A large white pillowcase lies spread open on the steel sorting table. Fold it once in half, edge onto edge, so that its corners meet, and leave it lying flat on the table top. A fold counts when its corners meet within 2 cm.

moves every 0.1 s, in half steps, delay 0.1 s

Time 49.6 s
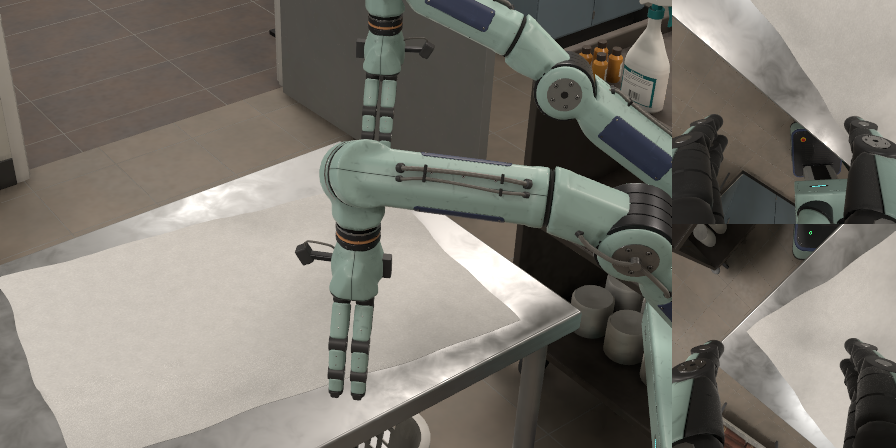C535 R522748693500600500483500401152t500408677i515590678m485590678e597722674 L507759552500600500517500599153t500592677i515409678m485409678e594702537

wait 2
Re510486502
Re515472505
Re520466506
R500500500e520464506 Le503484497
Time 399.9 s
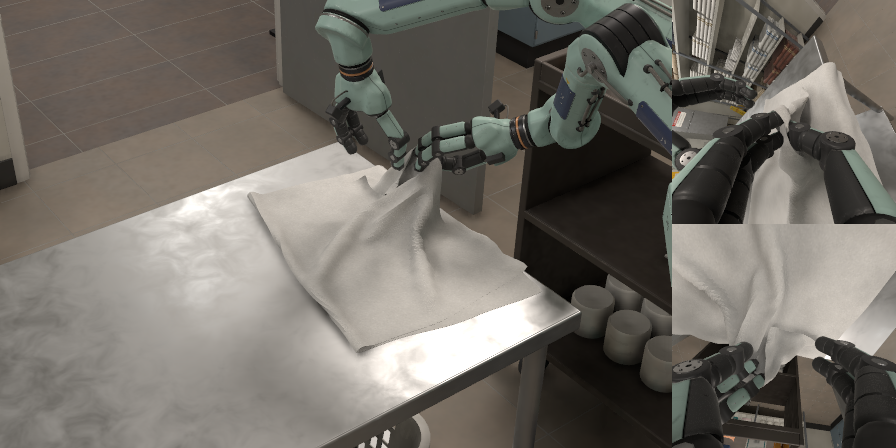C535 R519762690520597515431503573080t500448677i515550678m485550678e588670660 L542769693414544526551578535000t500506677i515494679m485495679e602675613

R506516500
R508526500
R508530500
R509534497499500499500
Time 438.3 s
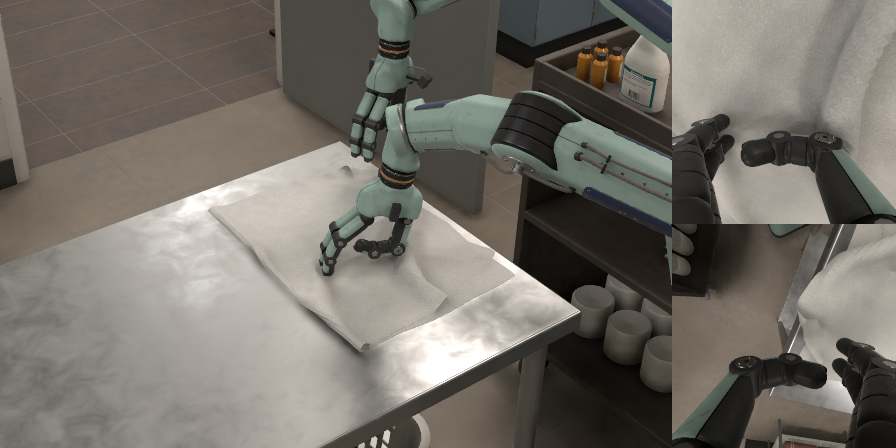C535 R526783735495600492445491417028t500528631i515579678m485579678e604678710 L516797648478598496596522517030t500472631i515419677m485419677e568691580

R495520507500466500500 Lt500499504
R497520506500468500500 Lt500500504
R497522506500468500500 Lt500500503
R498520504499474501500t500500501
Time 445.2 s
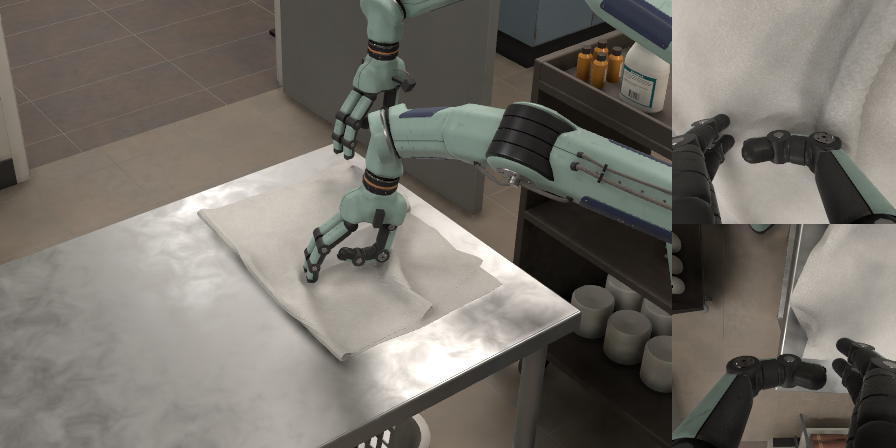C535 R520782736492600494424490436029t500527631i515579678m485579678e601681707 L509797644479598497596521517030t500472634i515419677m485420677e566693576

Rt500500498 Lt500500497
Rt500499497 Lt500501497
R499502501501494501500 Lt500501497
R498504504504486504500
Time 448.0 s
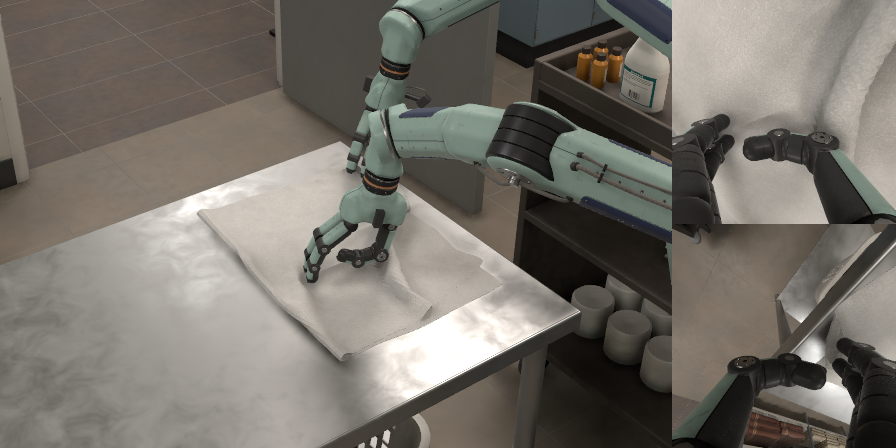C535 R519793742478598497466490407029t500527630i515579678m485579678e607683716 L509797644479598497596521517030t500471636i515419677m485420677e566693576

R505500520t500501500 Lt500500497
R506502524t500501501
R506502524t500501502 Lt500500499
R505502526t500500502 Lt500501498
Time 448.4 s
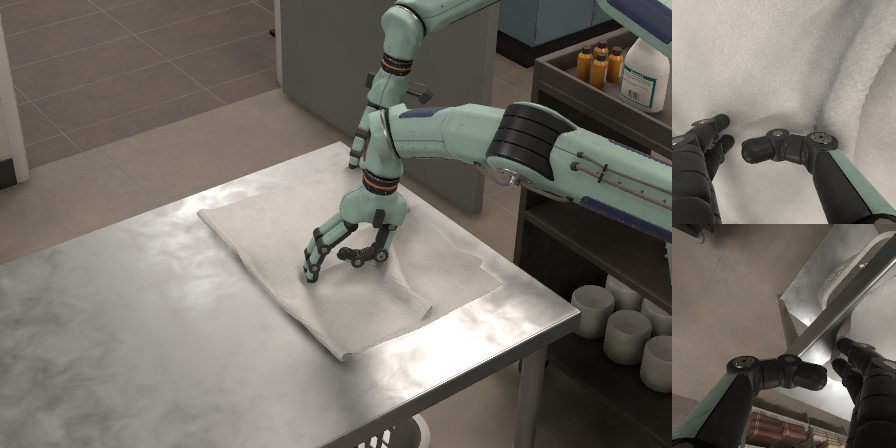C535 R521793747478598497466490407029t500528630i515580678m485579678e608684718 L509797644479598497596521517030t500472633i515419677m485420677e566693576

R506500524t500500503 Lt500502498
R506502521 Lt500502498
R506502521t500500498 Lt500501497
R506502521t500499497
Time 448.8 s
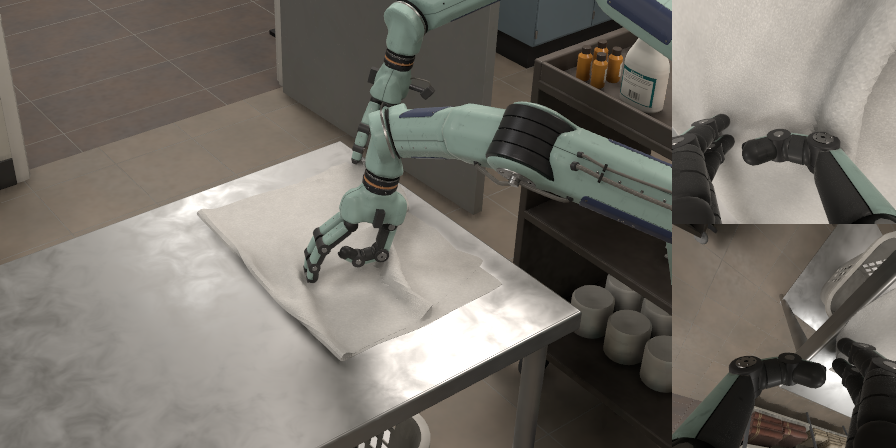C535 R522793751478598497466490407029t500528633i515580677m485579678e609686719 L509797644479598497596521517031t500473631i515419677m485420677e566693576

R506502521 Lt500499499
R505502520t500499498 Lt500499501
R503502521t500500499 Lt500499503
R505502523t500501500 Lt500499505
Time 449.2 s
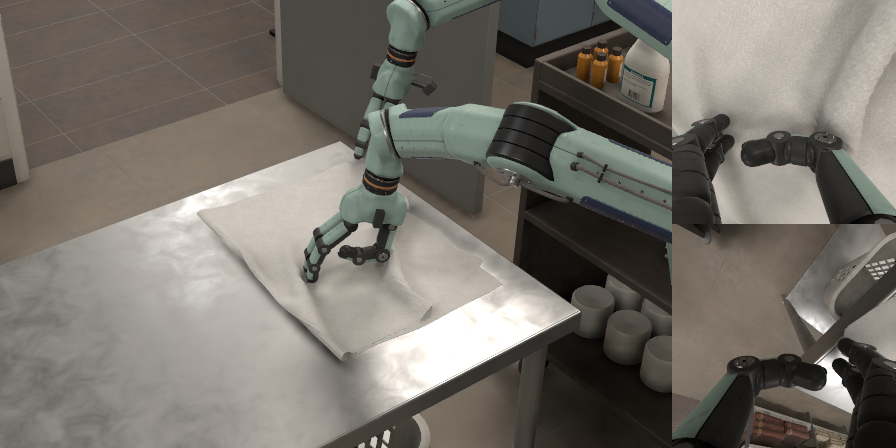C535 R523794756478598497466490407030t500527629i515580677m485579678e610688721 L509797644479598497596521517030t500472630i515419677m485420677e566693576

R505500523t500501502 Lt500499505
R506494521t500501503
R505490517t500500504 Lt500500503
R505488517t500500505
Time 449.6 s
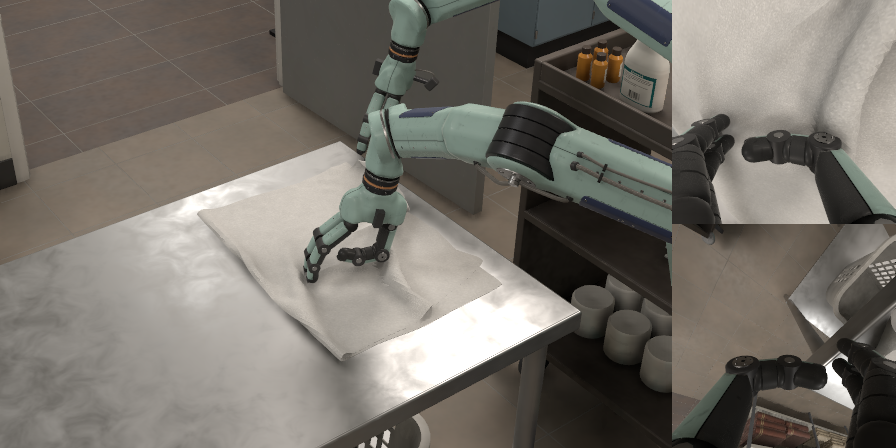C535 R525793760478598497466490407028t500528631i515579678m485579678e611689722 L509797644479598497596521517029t500471635i515419677m485420677e566693576

R505490514t500500503 Lt500500498
R505492512t500500497 Lt500500496
R501496507t500499497 Lt500500497
Lt500500498
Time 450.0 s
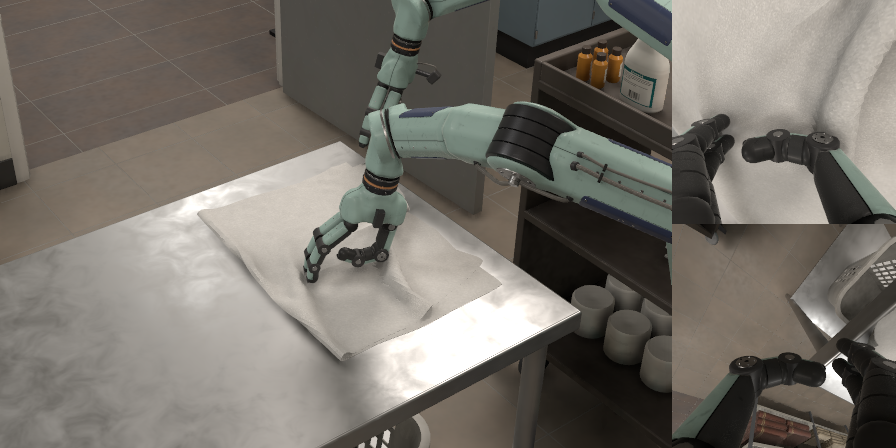C535 R526791763478598497466490407028t500528632i515579678m485579678e612689723 L509797644479598497596521517030t500472633i515419677m485420677e566693576

Rt500499497 Lt500501498
Rt500500498 Lt500502498
R500498500 Lt500502498
R500492500t500500501 L500502497t500501497
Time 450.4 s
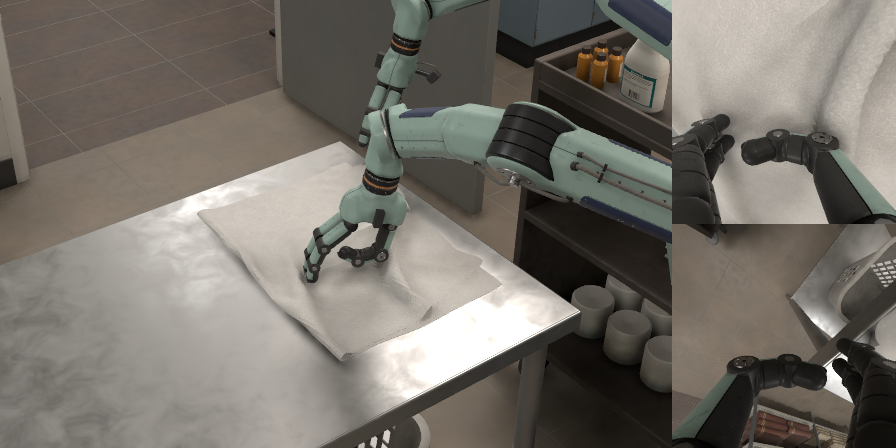C535 R525791763478598497466490407029t500527630i515579678m485579678e611689723 L509797644479598497596521517031t500473631i515419677m485420677e566693576

R500486500 L501494499t500500498
R500478500t500501502 L501482499
R501472499t500501501 L500470500t500499502
R500466494t500500498 L501464499t500499503
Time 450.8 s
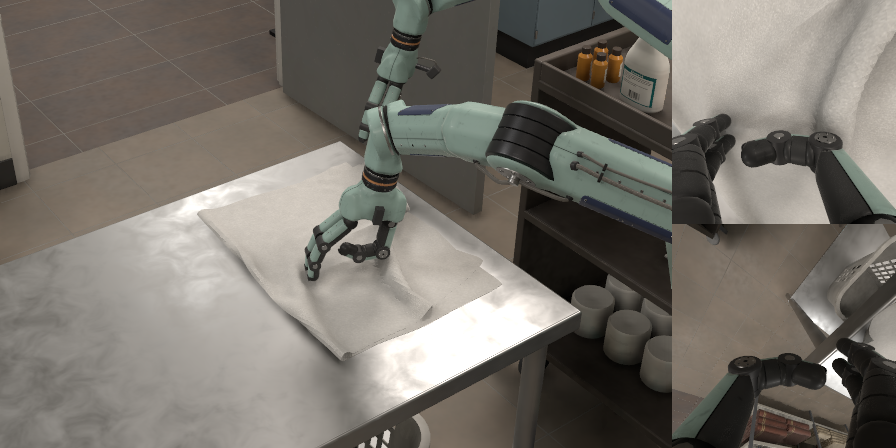C535 R526787763478598497466490407028t500528631i515579678m485579678e612687723 L509793643480598497596520518030t500473629i515421678m485421678e566692575

R497464491499502499500 L504462499t500499505
R501512501500500500500 L500514500t500499505
hold
Lt500500498
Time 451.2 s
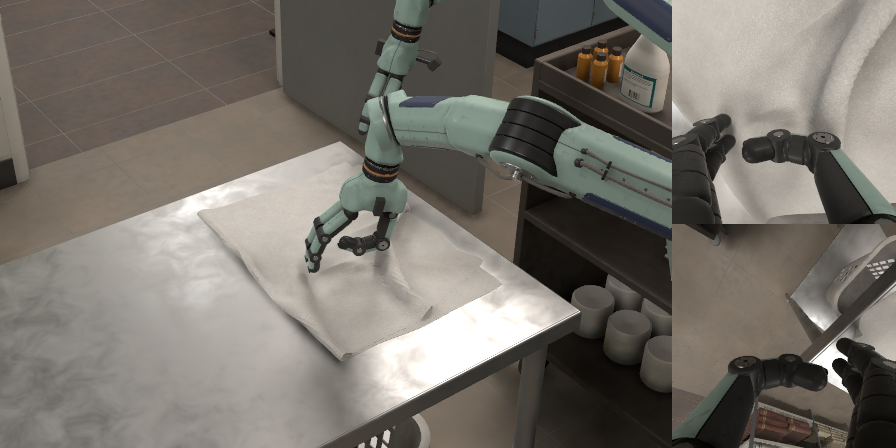C535 R526786763478598498466490407029t500528629i515579678m485579678e612685722 L510793643481598497596520518028t500472635i515421678m485421678e566690575

hold
Rt500500501
R497498494500502500500t500500502 L504498499
R491498484499506499500t500500502 L513496499500502500500
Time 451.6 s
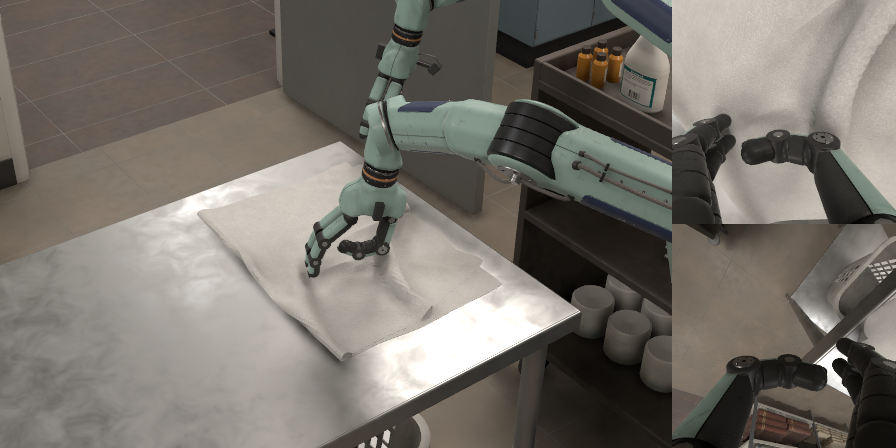C535 R525786763478598498465490407029t500528630i515579678m485579678e612686722 L510793643481598497596520518029t500472632i515421678m485421678e566691575

R490492468497510500500t500501502 L523488495500504500500t500501497
R487488457497514500500 L534480490500506500500
R486488450496518498500t500500498 L541478492499508499500
R485488443496520498500t500499497 L546476493500508497500t500501498
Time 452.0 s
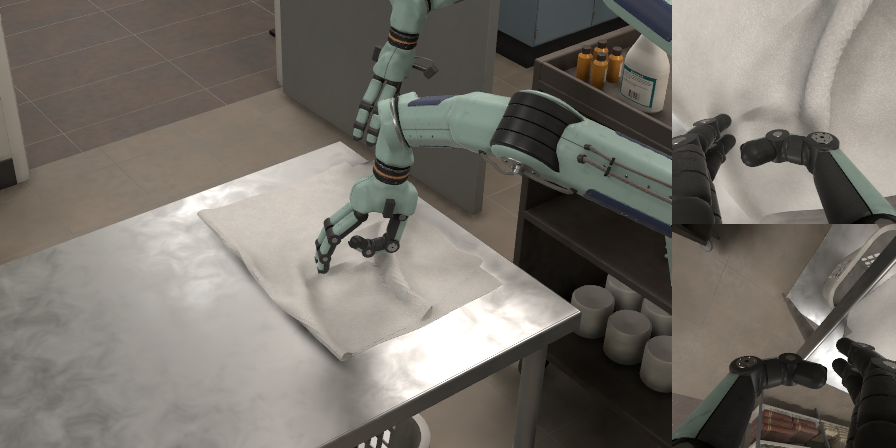C535 R523784754478598497456488411028t500528631i515579678m485579678e611682719 L516789642480598497597520513029t500473629i515421678m485421678e567685572

R485486440496520498500 L546476493500508497500t500500499
R483484434493522498500 L547472495500508497500t500500501
R481484433493522498500 L548472496500508497500
R480482434496522498500t500500501 L550472495500508497500t500500502
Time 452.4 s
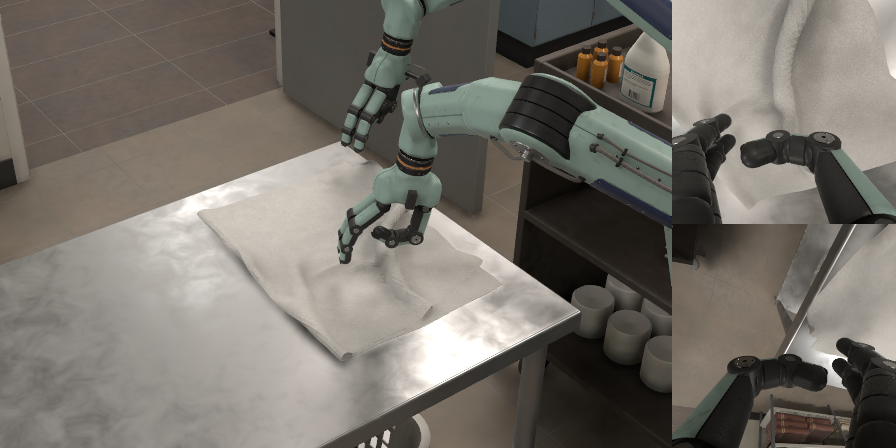C535 R520782743479598497444485418029t500527629i515579678m485579678e609677714 L525784641481598499598519508029t500473629i515421678m485421678e569679569

R480482434496522498500 L550470492499508499500t500499502
R480484434494522497500t500500502 L550470495497508497500t500499503
R481486436493520498500t500501502 L551474496499510496500t500499504
R481488436493520498500t500501503 L551476496499510496500
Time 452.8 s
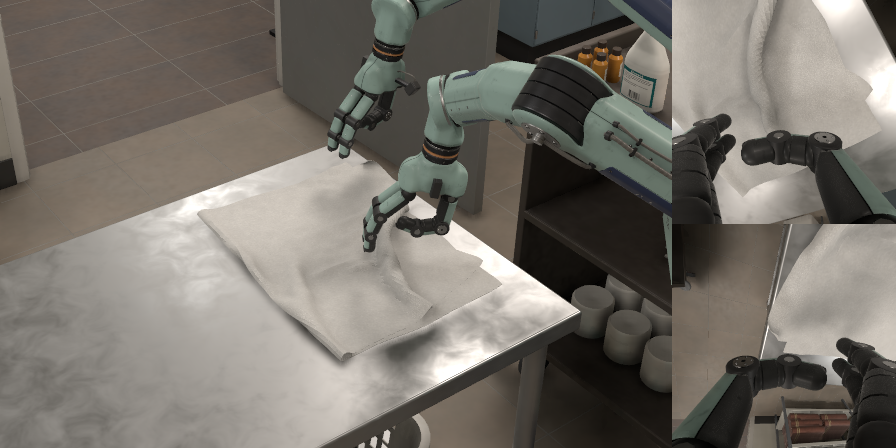C535 R515778727480598497430483430029t500528631i515579678m485579678e605671705 L537778640482598500598518501029t500472632i515421678m485421678e572669564

R481488433496520498500t500501501 L547478495500508497500t500500498
R480492431496518498500t500499498 L545482496500508497500
R480502434496516498500 L538490497500508497500
R481508436496516498500t500499497 L534496498500508497500
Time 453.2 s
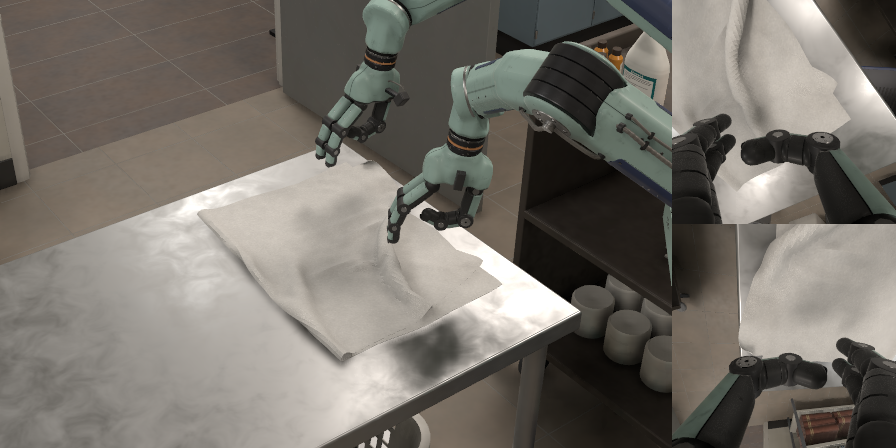C535 R511777713480598496421482441029t500528630i515579678m485579678e602669698 L547774639484599501599516495028t500472630i515421678m485421678e575664562

R481512433497514500500 L530496500500508497500t500500501
R481514433497514500500 L527498500497508497500
R481516433497512500500t500500501 L527500502497508497500t500501498
R481518433497512500500t500500502 L527502505500508497500
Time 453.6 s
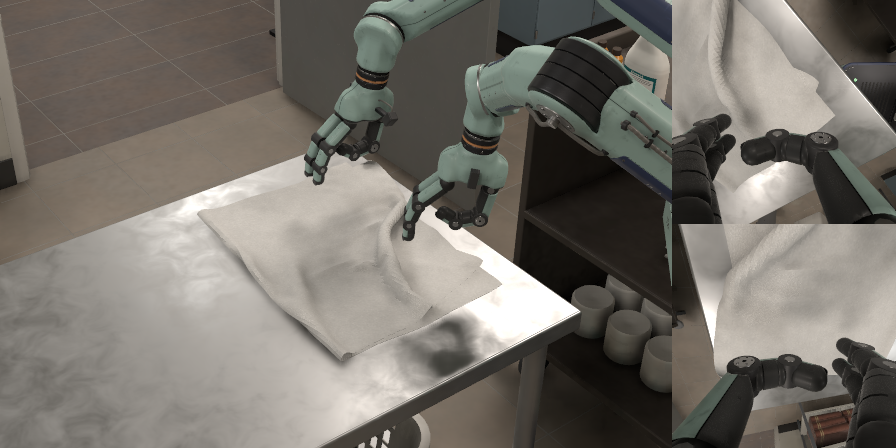C535 R507779701480598496416481450029t500527628i515579678m485579678e598669692 L552774639485599501598515490029t500472631i515421678m485421678e576663561

R483518431496512498500 L527500502500508497500
R483516431496514498500t500501502 L525500501500506497500
R481514436497514500500t500501502 L527500502500506497500
R481516438497512500500 L528500504500508497500
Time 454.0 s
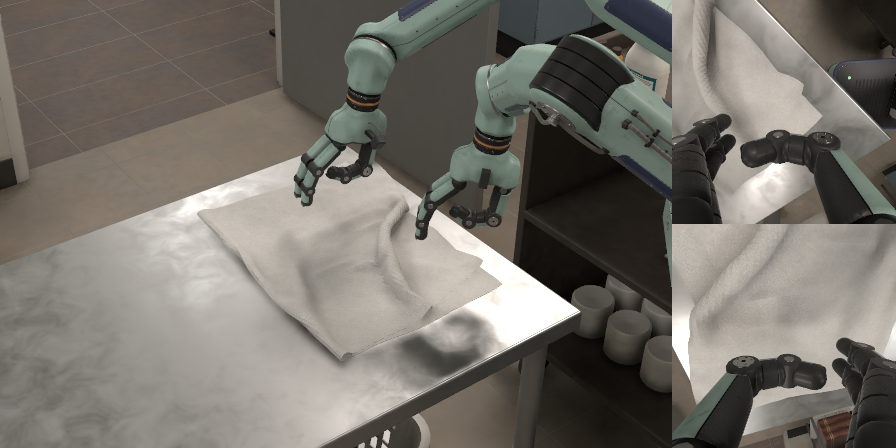C535 R502783685481598495411480460028t500528631i515579678m485579678e593671682 L558774640487599502598513484030t500473628i515421678m485421678e576662561

R482516440497512500500t500499498 L528500504500508497500t500500501
R485516440497512500500 L527502502500508497500t500499502
R484514441497512500500t500499497 L524502502499508499500t500499503
R484514444497512500500 L524502502499506499500t500499503
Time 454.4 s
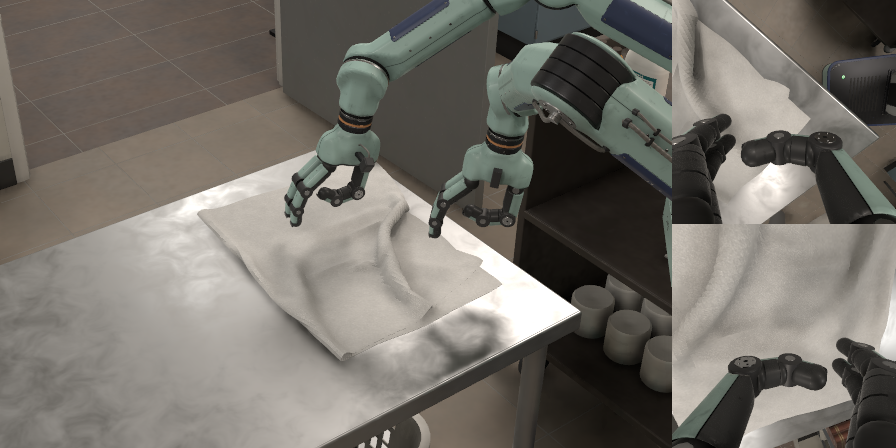C535 R499786674481598495408480467029t500527630i515579678m485579678e590673676 L563774640489599502597511479029t500472630i515421678m485421678e577661561

R486512453497510500500 L523500504500506497500t500499504
R490508463499506499500t500500501 L515500502
R495504477500504500500 L508500500500502500500t500500498
R499502487t500500502 L504500502500502500500t500501497
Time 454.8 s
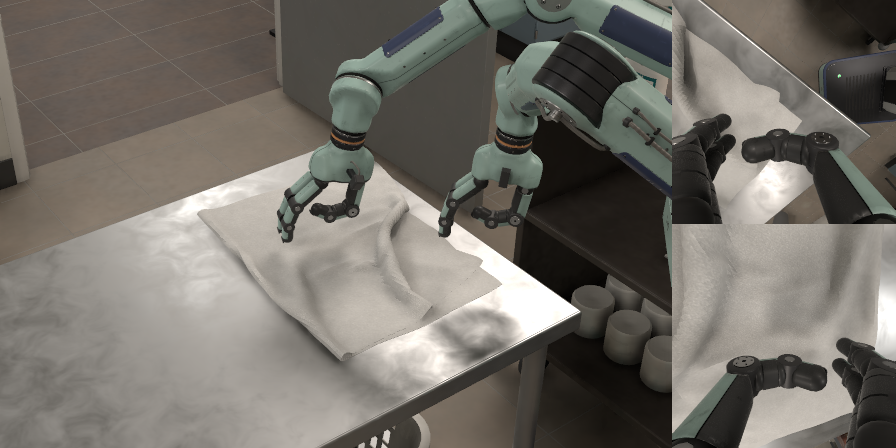C535 R496789664481598495406480474029t500527629i515579678m485579678e586676669 L567774641490599502596511475028t500471634i515421678m485421678e577661562

Rt500501502
Rt500501503 Lt500501499
Rt500501501
R500502500t500499498 L499506499t500500501
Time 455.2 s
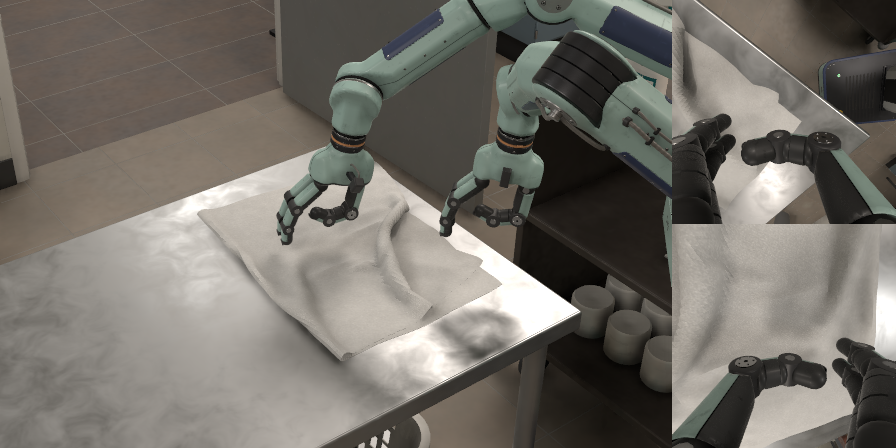C535 R497789663481598495406480474028t500528632i515579678m485579678e587675669 L568774641490599503596510475029t500472631i515421678m485421678e577661562

R500504497 L497516500
R499506496t500499497 L494528503
R497508494 L490534507t500500497
R497508494 L488540508t500501497
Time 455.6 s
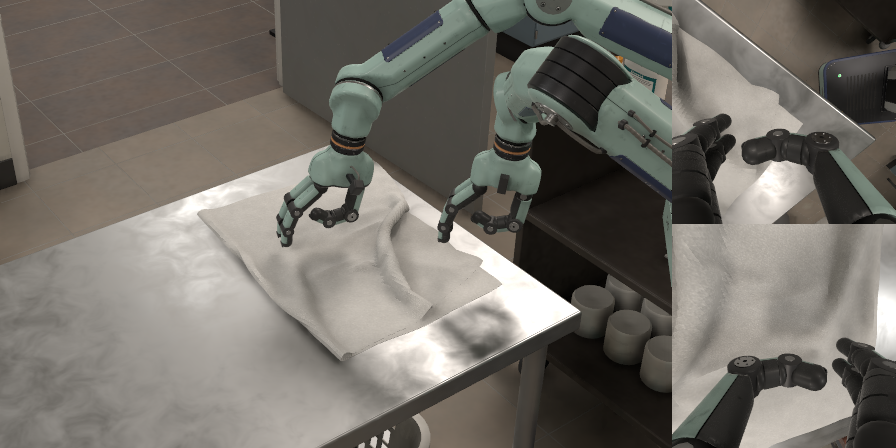C535 R496790663481598495406480474029t500527629i515579678m485579678e586676668 L566780642490599502596510475029t500472631i515421678m485421678e575664564

R499510493497500500500t500500501 L488542511t500501497
R499510493 L490542510
R500512497t500500502 L491538508
R500514497t500501502 L493530504
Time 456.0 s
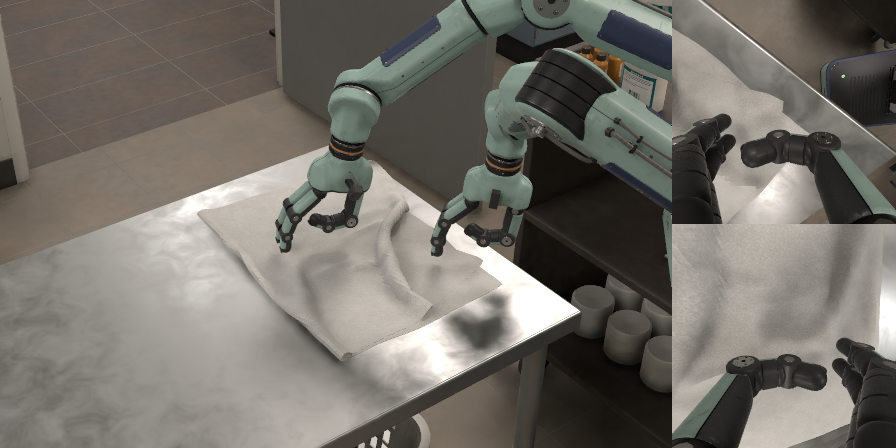C535 R496792662481598494406480474029t500528630i515579678m485579678e585678668 L564787643490600502596510475030t500473628i515421678m485421678e573669567

R500516497t500501503 L499524499t500499501
R499516499 L501518499t500499502
R500514500t500499498 L503516500t500499504
R500512500 L503514500t500499505
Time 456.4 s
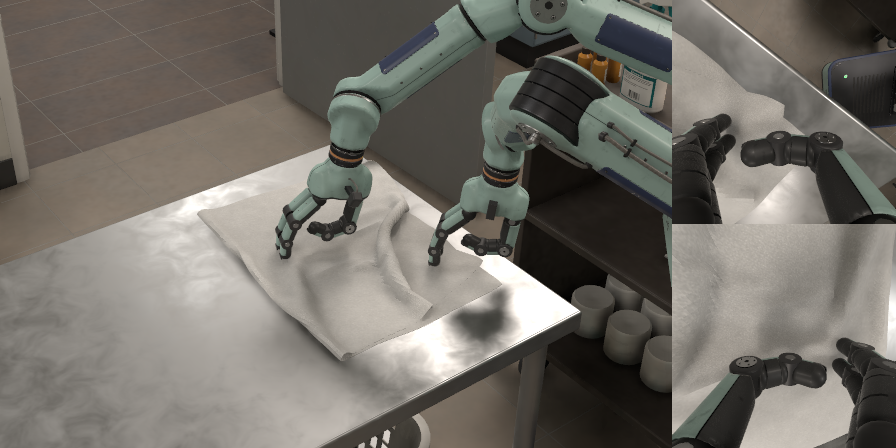C535 R496795661481598494405480474028t500528633i515579678m485579678e584680668 L564792644490599502596510475029t500472630i515421678m485421678e572673568

R500510500 L503512500t500499506
Rt500500498 Lt500500503
R503508500t500500499 Lt500501497
Rt500500501 L499502499t500502498
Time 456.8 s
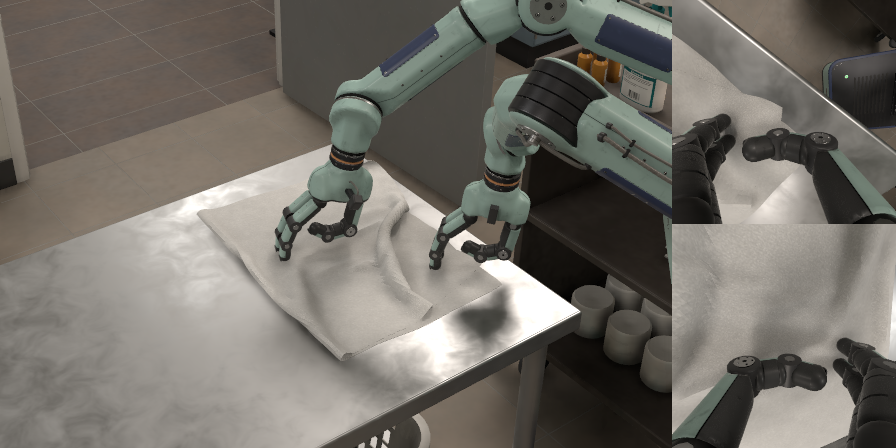C535 R496796661480598494406479474030t500527629i515579678m485580678e584680668 L564794644490599503596511475029t500472635i515421678m485421678e571674569

Lt500501497
Rt500501503 Lt500501496
Rt500501503 Lt500500496
Rt500501504 Lt500500498
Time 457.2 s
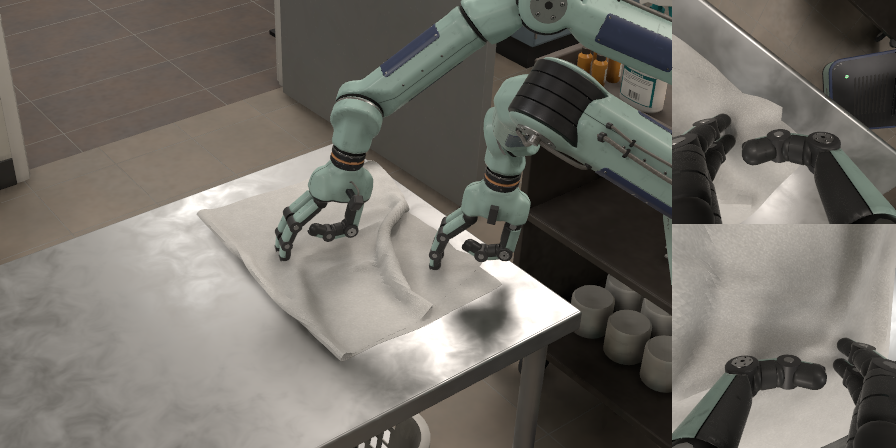C535 R496797661479598494406478474029t500528632i515579678m485580678e584680669 L564794644489599503596511474030t500473629i515421678m485421678e571674569

Rt500501505 L503502500
L504502499t500500501
Rt500500498 L511500498t500499502
Rt500499497 L516500496t500499503
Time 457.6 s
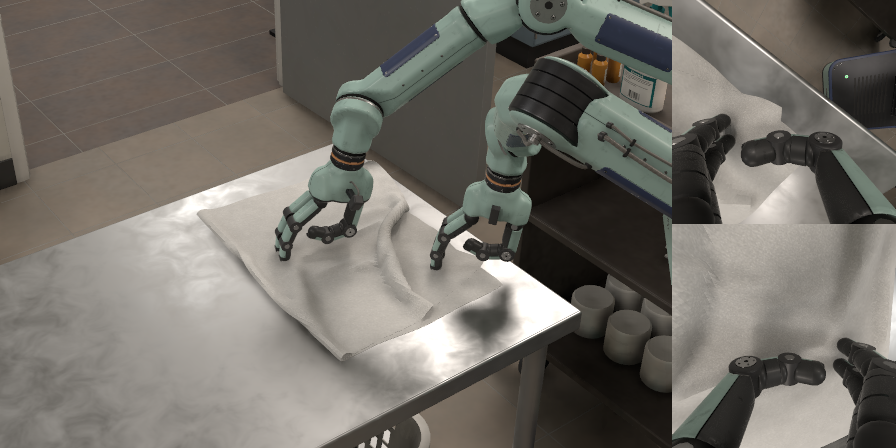C535 R496797661479598494406478474028t500529636i515579678m485580678e584680669 L565794643489599503596511475030t500472630i515420678m485421678e572673569

Rt500499497 L521500497t500499503
L526500495t500499504
Rt500500499 L528500495t500500502
Rt500499497 L527500494t500501498
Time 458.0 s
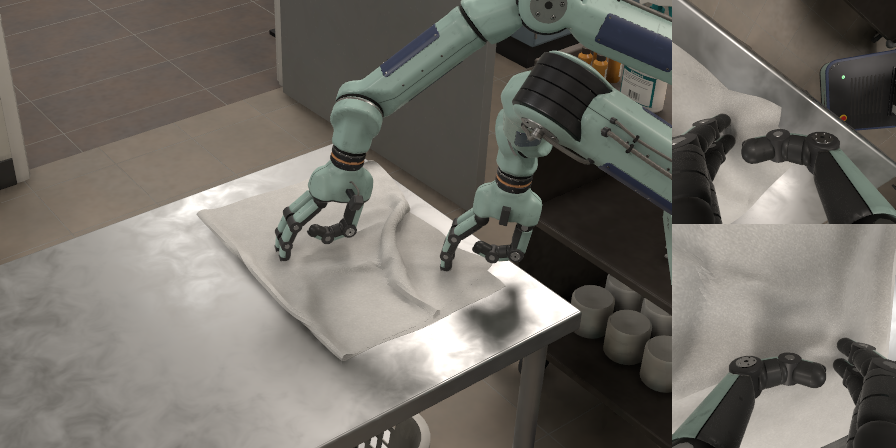C535 R496797661479598494406478474029t500528633i515579678m485580678e584680669 L571794642490599503596511475029t500471635i515420678m485421678e573671570

L526500495t500501497
Rt500499497 L524500497t500501497
Rt500500498 L526502498t500500499
L526502498
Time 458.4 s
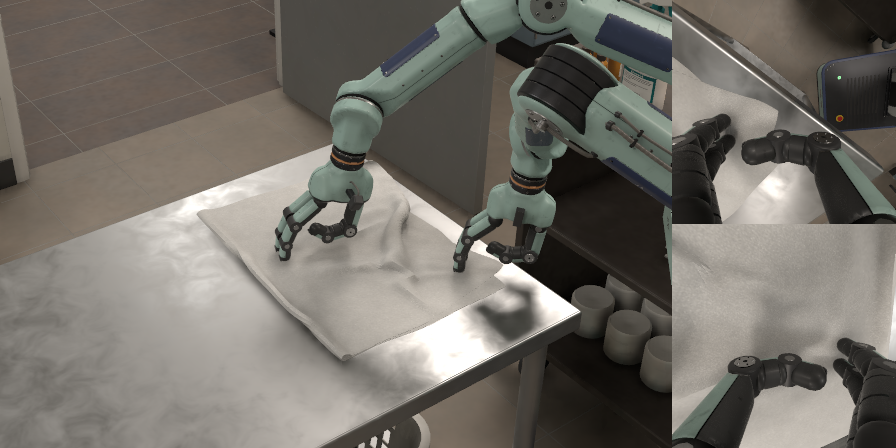C535 R496797661479598494406478474030t500527629i515579678m485580678e584680669 L575794641490599503596511475029t500472631i515420678m485421678e574669571

L523502498t500500501
Rt500500502 L521502497
Rt500501503 L519500496t500501498
Rt500501505 L514500498t500501497
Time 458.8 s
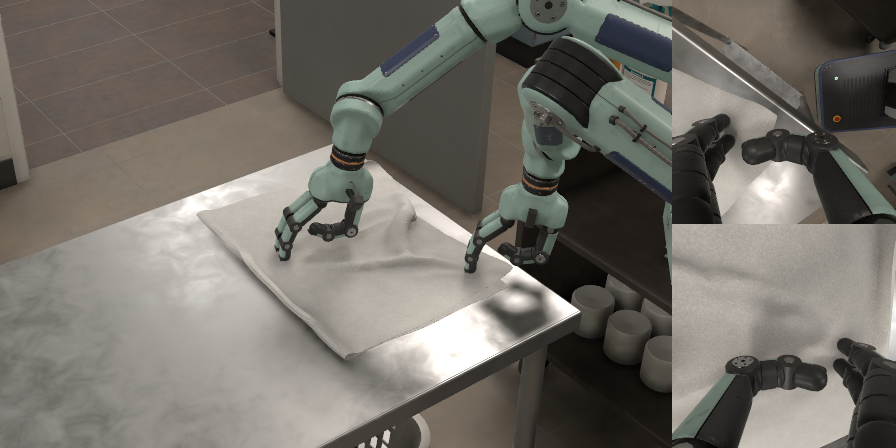C535 R496797661479598494406478474029t500528630i515579678m485580678e584680669 L581794641489599503596511475030t500472631i515420678m485420678e576667572

Rt500501505 L507500499
Rt500500506
Rt500500504
Rt500500497 Lt500499501
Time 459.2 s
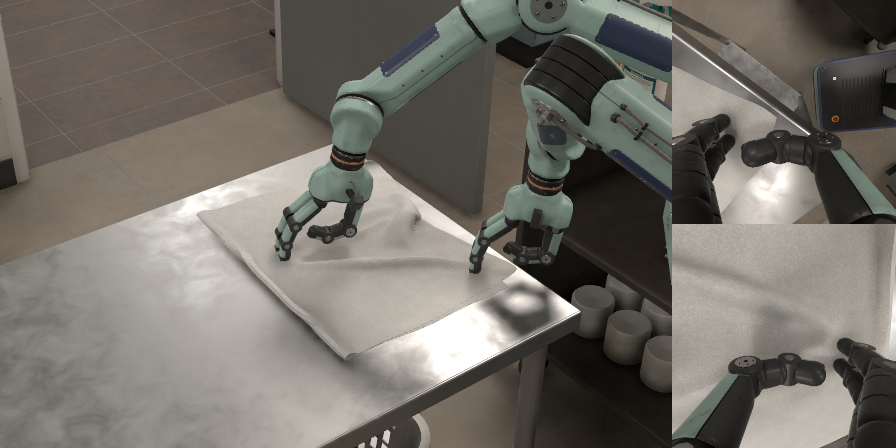C535 R496797661479598494406478474029t500528637i515579678m485580678e584680669 L582794641490599503596511475031t500473629i515420678m485421678e576667572

Rt500499497 Lt500499502
R501498499 Lt500499504
R501490499t500499497 Lt500499505
R500476500t500500498 Lt500499505
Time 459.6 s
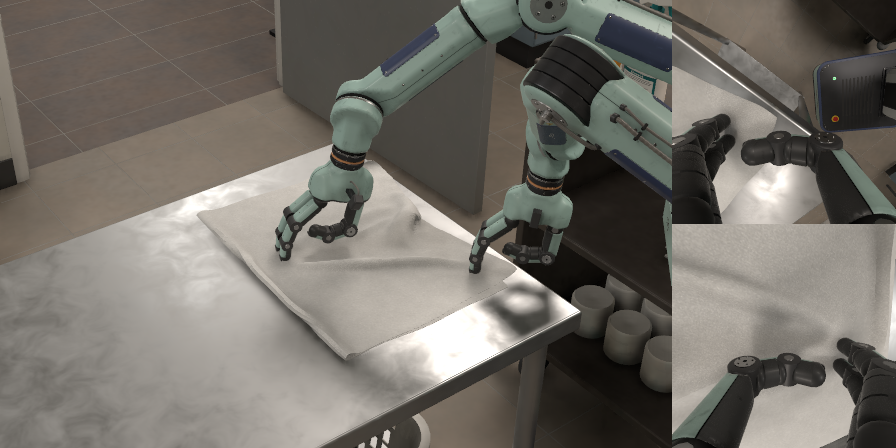C535 R496796661480598494406479474029t500528633i515579678m485579678e585680668 L581794641490599503596511475029t500472633i515420678m485421678e576667572

R500462503
R505462512501498499500t500500499 Lt500500498
R509468524501496499500t500500497
R517478545502494496500t500499497
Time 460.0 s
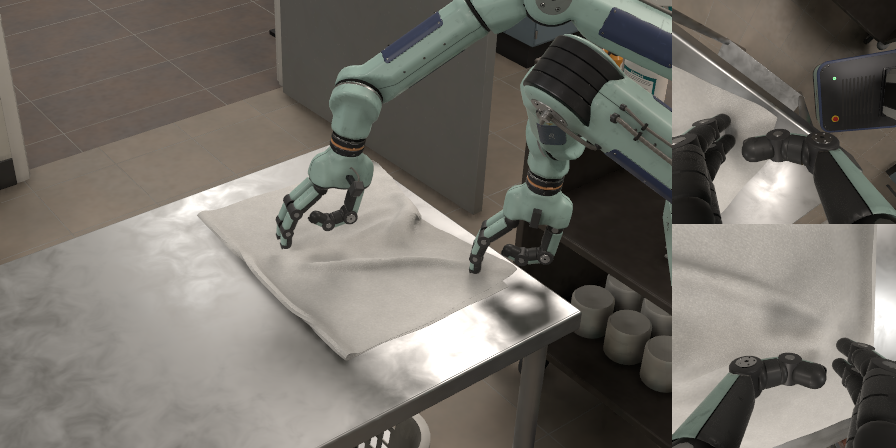C535 R497788664481598494406480473029t500528631i515579678m485579678e587675669 L581794641490599503596511475029t500471633i515420678m485421678e576667572

R525486562502490496500t500499497
R528492572502488496500 Lt500500499
R527498573502488496500 Lt500501497
R525500575502488496500t500500501 Lt500502498
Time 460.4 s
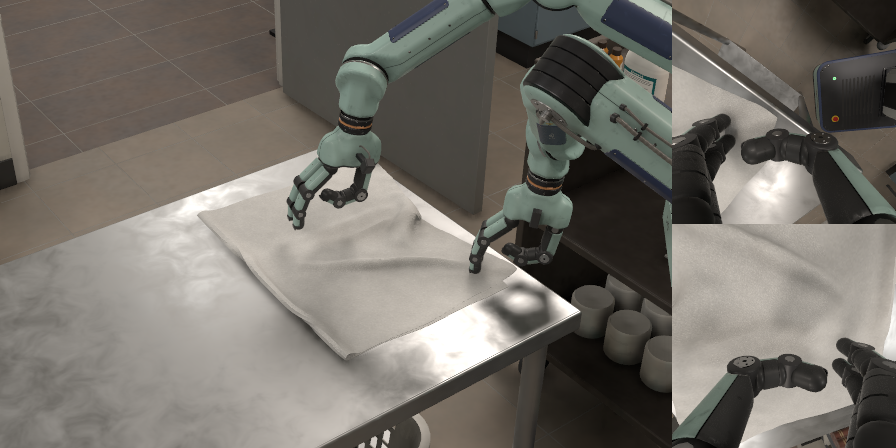C535 R502786678484599494408483465030t500527628i515579678m485579678e590673678 L582794641490599503596511475029t500472631i515420678m485421678e576667572

R528500575502488496500 Lt500501497
R528496578502488496500t500501502
R527494576502488496500t500501503
R527494576502488496500t500501504
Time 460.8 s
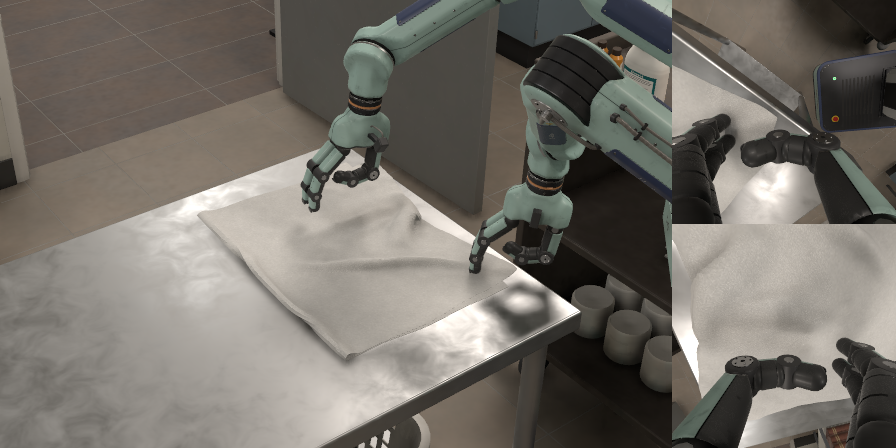C535 R508786694487599494411486457029t500528630i515579678m485579678e594673688 L582794641490599503596511475030t500473629i515420678m485421678e576667572

R527496576503488494500t500501505 Lt500500501
R528496578503488494500t500501503 Lt500500502
R527496576502488496500t500500497 Lt500499504
R526496572502490496500t500499497 Lt500499505
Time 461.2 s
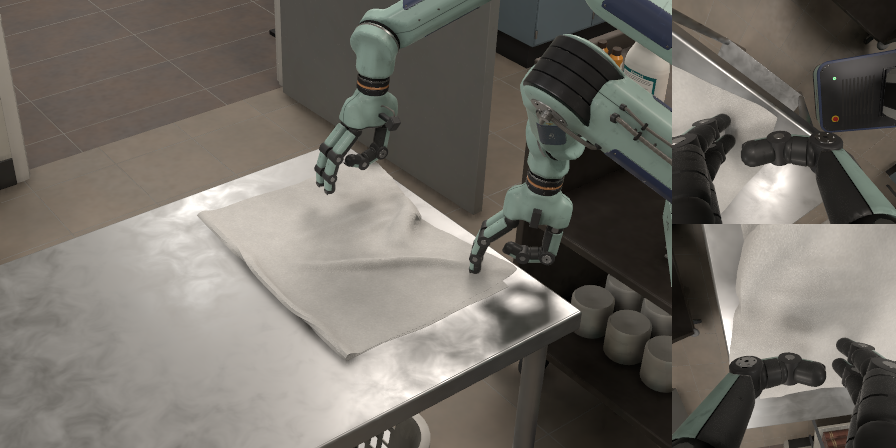C535 R514785710491599494415489448028t500529634i515579678m485579678e597674696 L581794641490599503596511475029t500472631i515420678m485421678e576667572

R526498569502490496500 Lt500499505
R523502558502492496500t500499498
R525508545501494499500t500500499 Lt500500498
R523514533t500501500
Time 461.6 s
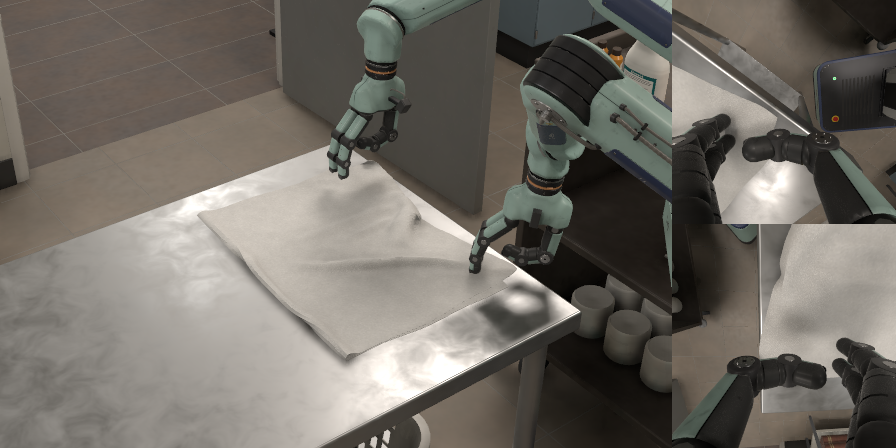C535 R519785722493600495418491444029t500528630i515579678m485579678e599676701 L581794641490599503596511475029t500471635i515420678m485421678e576667572

R522518526
R518520516t500500501
R515518513t500499498
R510516510 Lt500501497
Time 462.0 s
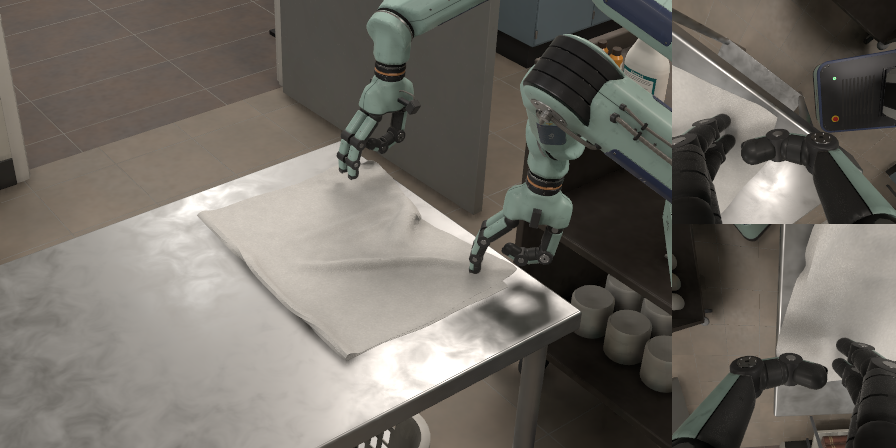C535 R523789727493600495418491443028t500528631i515579678m485579678e601676704 L581794641490599503596511475029t500472632i515420678m485421678e576667572

R507516507t500499497 Lt500502498
R506518503 Lt500501497
R504518502
R503516500t500500501
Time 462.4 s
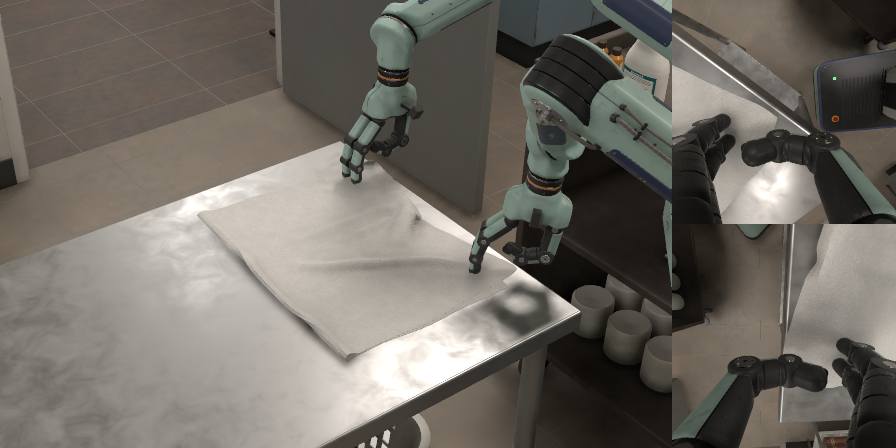C535 R525793728493600495418491443029t500527628i515579678m485579678e602678706 L581794641490599503596511475030t500473629i515420678m485421678e576667572

R501512499
Rt500500502 Lt500500501
R500506500500500497500t500500502 Lt500500502
R500506500t500501502 Lt500499504
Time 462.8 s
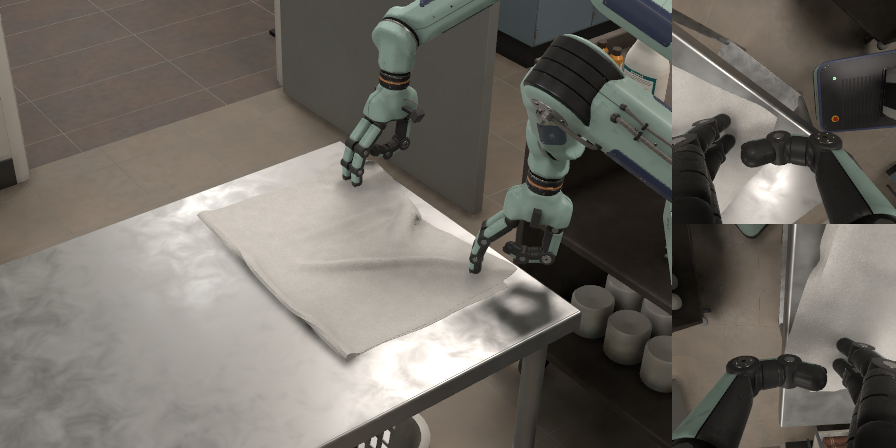C535 R525794728492600494418491443029t500527630i515579678m485580678e602678706 L582794641490599503596511475030t500472630i515420678m485421678e576667572

Rt500501502 Lt500499505
R501506499t500501503 Lt500499505
Rt500501503 Lt500499504
R503506500t500500502 L501502501t500500499
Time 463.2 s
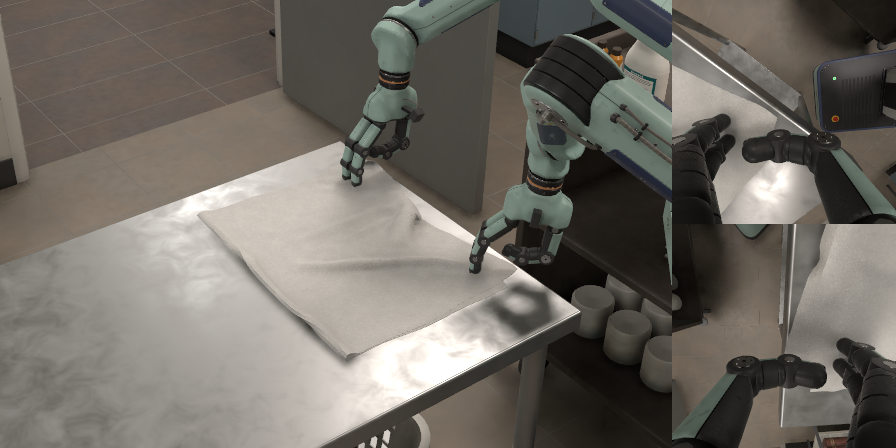C535 R525794728492600494418490443028t500528633i515579678m485580678e602679707 L582794641490599503596511475029t500471635i515420678m485421678e576667572

R504506502t500499497 L506502503
R506506503t500499498 L511502506
R510506505t500499497 L512502508t500500498
R511506506t500500498 L514502509t500501497
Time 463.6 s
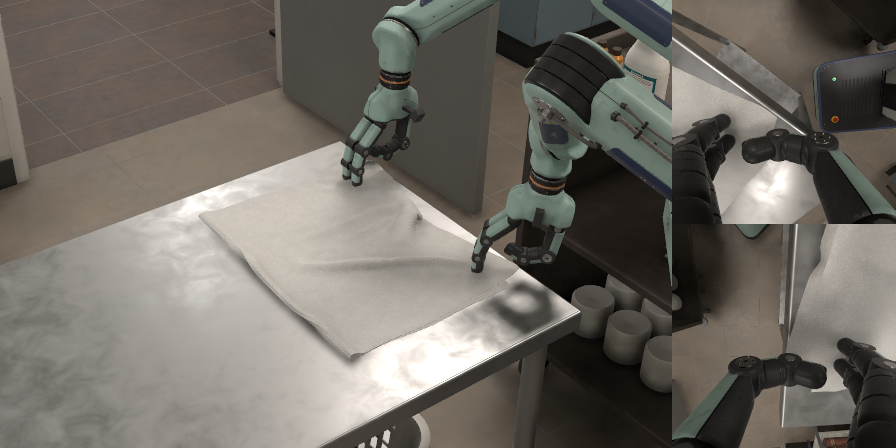C535 R526794729492600494418490443030t500528631i515580677m485581677e602678707 L583794642489599503596511475029t500472633i515420678m485421678e577667574

R511506506t500500499 L514502509
R512506508 L514504509500500497500
R512506508t500500502 L512504510t500501497
R512506508t500500503 L514504509t500500498
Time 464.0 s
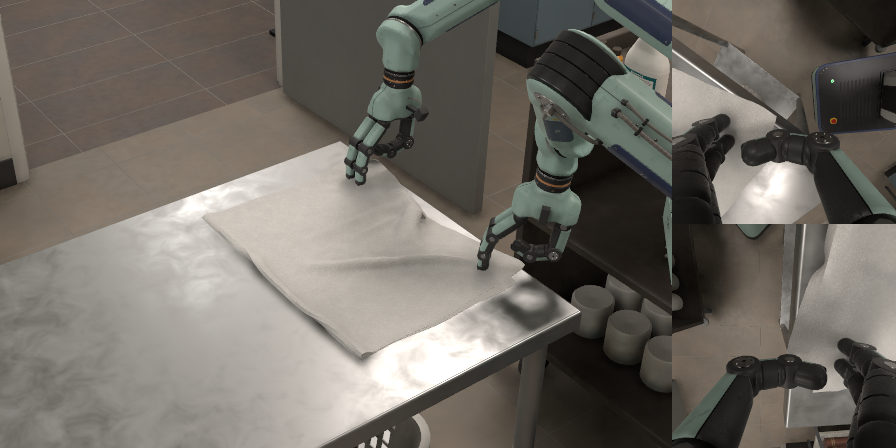C535 R528794730492600494418490443030t500528631i515580677m485581677e603677708 L586794644490599503596511475031t500473630i515419678m485420677e578667576

R512504508t500501504 L512504508
R510504507t500501505 L510506505t500500501
R505506506t500500505 L507506505t500500503
L506506503t500499504
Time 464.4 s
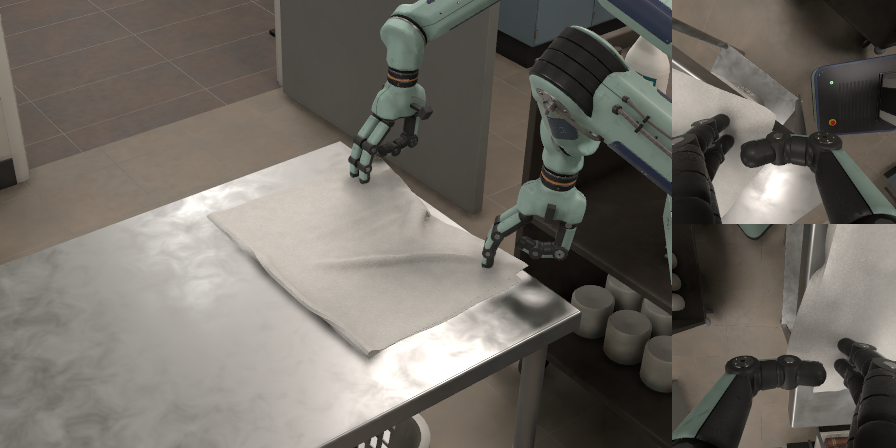C535 R529794731492600494418490443030t500529636i515580677m485581677e604677708 L588794645489599503596511475031t500472629i515419677m485419677e579667578

Rt500500502 Lt500499505
Rt500500497 Lt500499504
Rt500499497 Lt500499503
Lt500500502
